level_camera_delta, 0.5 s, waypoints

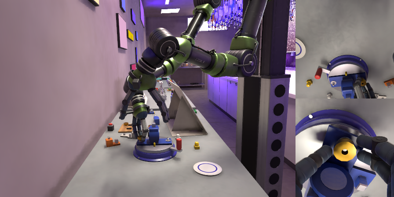R -44 338 929, 0 100 0, -43 0 90, 32, tips 0 -25 146, 12 24 147, -12 24 147. L -20 182 683, 0 100 0, -96 0 28, 126, tips 0 75 145, 12 -74 147, -12 -74 147. Base. Camera 415, -1 18 98, 100 4 0

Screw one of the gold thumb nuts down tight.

R500500500500500500485t500506500i500493500m500491500 L500500500500500500500 B500500500
